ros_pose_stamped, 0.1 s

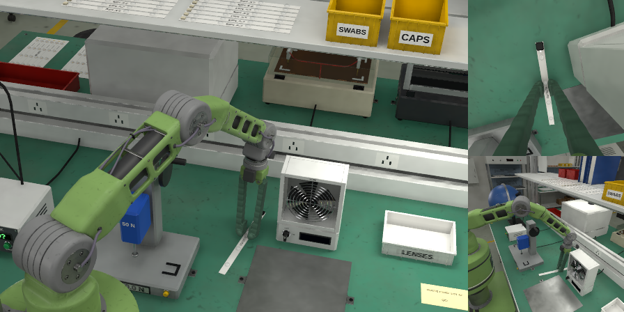R 684 -273 843, -16 3 -99, -19 -98 0, 12. Camera -844 -570 2210, 80 18 -58, 24 -97 2
pose: {position: {x: 0.6843, y: -0.2727, z: 0.8425}, orientation: {x: -0.992, y: 0.095, z: 0.082, w: 0.008}}
gripper: {position: 0.0120}

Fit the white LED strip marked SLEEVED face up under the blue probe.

pose: {position: {x: 0.6843, y: -0.2727, z: 0.8475}, orientation: {x: -0.992, y: 0.095, z: 0.082, w: 0.008}}
gripper: {position: 0.0100}
